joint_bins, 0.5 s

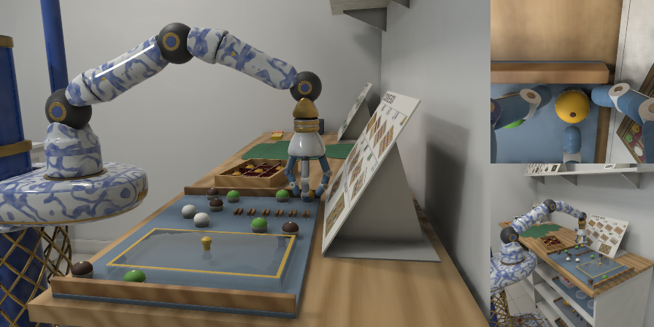R joints -2 57 -2 60 2 63 32, 669 13 31, 0 0 -100, 85 -52 0, 43, tips 0 -30 146, 25 14 146, -26 15 146. Torso joints 505. Base. Camera 729 -1019 307, -20 96 -19, 98 19 -4

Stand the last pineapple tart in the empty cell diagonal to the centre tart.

128 128 128 127 128 128 128 56 128 134 128 124 126 128 132 125 128 128 128 128 128
